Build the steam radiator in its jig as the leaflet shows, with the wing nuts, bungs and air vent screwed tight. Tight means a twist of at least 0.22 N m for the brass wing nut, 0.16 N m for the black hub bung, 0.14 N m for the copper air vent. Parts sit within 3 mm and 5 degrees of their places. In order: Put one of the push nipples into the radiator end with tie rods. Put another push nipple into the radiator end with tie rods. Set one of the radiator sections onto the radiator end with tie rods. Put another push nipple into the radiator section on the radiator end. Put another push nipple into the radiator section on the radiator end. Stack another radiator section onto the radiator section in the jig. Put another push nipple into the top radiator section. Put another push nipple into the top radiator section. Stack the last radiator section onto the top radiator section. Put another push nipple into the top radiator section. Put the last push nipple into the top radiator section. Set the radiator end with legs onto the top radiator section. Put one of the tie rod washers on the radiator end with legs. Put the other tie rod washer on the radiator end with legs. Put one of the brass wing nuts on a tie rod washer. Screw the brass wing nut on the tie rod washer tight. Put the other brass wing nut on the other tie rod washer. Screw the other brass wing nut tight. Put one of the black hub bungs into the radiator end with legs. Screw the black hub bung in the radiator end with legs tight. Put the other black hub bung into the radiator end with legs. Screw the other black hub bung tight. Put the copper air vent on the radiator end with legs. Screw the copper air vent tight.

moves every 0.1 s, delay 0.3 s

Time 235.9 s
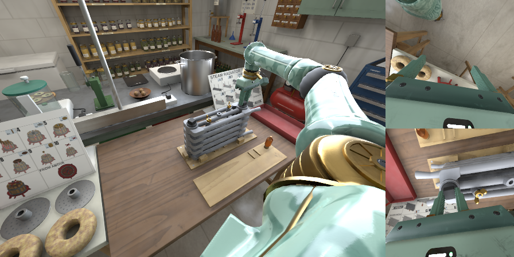C540 R563595414501600500412501452025e582540344 L392576199500600500431500428110e404549134 E454540

R500500499499557501500
R500500499499557501500
R500500499499557501500
R500500500499557501500
R500500500499558501500e500496500
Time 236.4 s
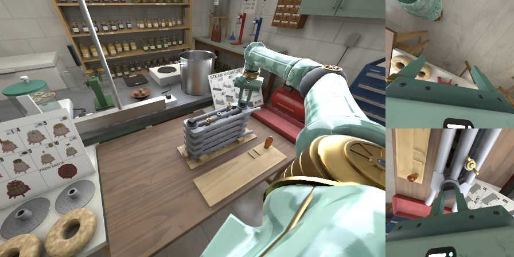C540 R563596414501600500416500554025e582540344 L392576199500600500431500428110e404549134 E454540

R500500500500543501500
R500500500500520501500
hold
hold
R500499500500501501526
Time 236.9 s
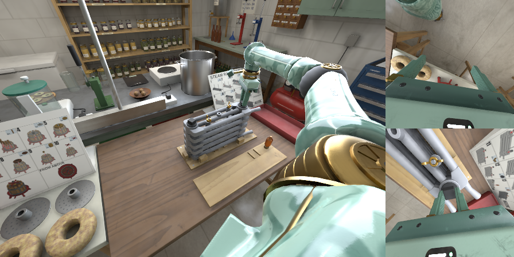C540 R563596414500600500498500600025e582540344 L392576199500600500431500428110e404549134 E454540

hold
hold
R500500499500500500500
R500498499
R500490500
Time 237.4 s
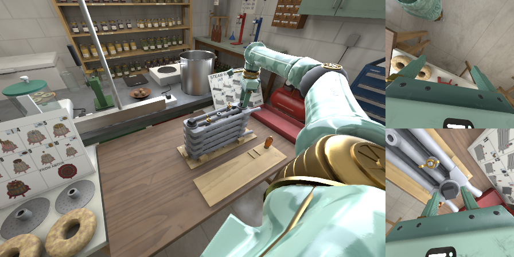C540 R563596414500600500503500600051e582540344 L392576199500600500431500428110e404549134 E454540

R501481499500499500500
R505475496500495500500
R511477492500489500495
R519490487500481500500
R527503481500473500500
